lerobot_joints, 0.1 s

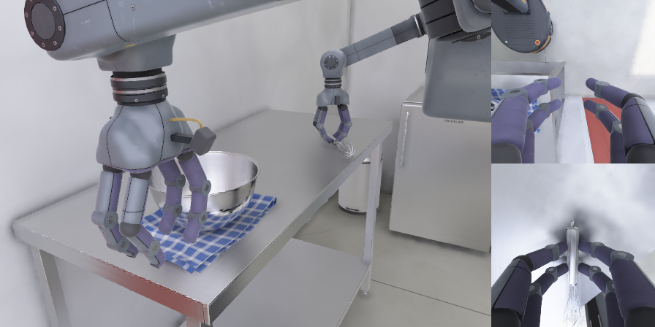R joints 85 85 -109 95 -89 68 -29, 494 -464 23, -4 5 -100, -79 -62 0, 15, tips 22 -17 175, 22 17 176, -22 17 176, -22 -17 176. L joints 69 120 -79 115 -83 80 85, 349 550 190, 0 -1 -100, 0 100 -1, 42, tips 22 30 176, 22 -30 176, -22 -30 176, -22 30 176. Torso joints 760. Camera 16 858 453, 51 -78 -35, -85 -53 -4
{"right_j1.pos": 84.9, "right_j2.pos": 85.3, "right_j3.pos": -108.7, "right_j4.pos": 95.0, "right_j5.pos": -89.1, "right_j6.pos": 68.2, "right_j7.pos": -29.1, "right_grip.pos": 10, "right_thumb_x.pos": 21.9, "right_thumb_y.pos": -16.9, "right_thumb_z.pos": 175.4, "right_index_x.pos": 22.1, "right_index_y.pos": 17.2, "right_index_z.pos": 175.7, "right_middle_x.pos": -22.1, "right_middle_y.pos": 16.6, "right_middle_z.pos": 175.5, "right_ring_x.pos": -22.1, "right_ring_y.pos": -17.2, "right_ring_z.pos": 175.5, "left_j1.pos": 69.3, "left_j2.pos": 120.3, "left_j3.pos": -78.8, "left_j4.pos": 115.4, "left_j5.pos": -83.2, "left_j6.pos": 79.7, "left_j7.pos": 85.3, "left_grip.pos": 27, "left_thumb_x.pos": 22.1, "left_thumb_y.pos": 30.5, "left_thumb_z.pos": 175.9, "left_index_x.pos": 22.1, "left_index_y.pos": -30.3, "left_index_z.pos": 175.9, "left_middle_x.pos": -22.1, "left_middle_y.pos": -30.0, "left_middle_z.pos": 175.7, "left_ring_x.pos": -22.1, "left_ring_y.pos": 30.2, "left_ring_z.pos": 175.9, "t1.pos": 759.6}

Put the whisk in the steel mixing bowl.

{"right_j1.pos": 85.0, "right_j2.pos": 85.4, "right_j3.pos": -108.5, "right_j4.pos": 95.1, "right_j5.pos": -89.1, "right_j6.pos": 68.4, "right_j7.pos": -29.1, "right_grip.pos": 0, "right_thumb_x.pos": 21.9, "right_thumb_y.pos": -6.8, "right_thumb_z.pos": 171.0, "right_index_x.pos": 22.1, "right_index_y.pos": 2.2, "right_index_z.pos": 169.5, "right_middle_x.pos": -22.1, "right_middle_y.pos": 2.5, "right_middle_z.pos": 169.9, "right_ring_x.pos": -22.1, "right_ring_y.pos": -3.1, "right_ring_z.pos": 170.0, "left_j1.pos": 69.3, "left_j2.pos": 120.3, "left_j3.pos": -78.8, "left_j4.pos": 115.4, "left_j5.pos": -83.2, "left_j6.pos": 79.7, "left_j7.pos": 85.3, "left_grip.pos": 28, "left_thumb_x.pos": 22.1, "left_thumb_y.pos": 30.4, "left_thumb_z.pos": 176.0, "left_index_x.pos": 22.1, "left_index_y.pos": -30.9, "left_index_z.pos": 175.4, "left_middle_x.pos": -22.1, "left_middle_y.pos": -30.4, "left_middle_z.pos": 175.8, "left_ring_x.pos": -22.1, "left_ring_y.pos": 30.6, "left_ring_z.pos": 176.0, "t1.pos": 759.7}
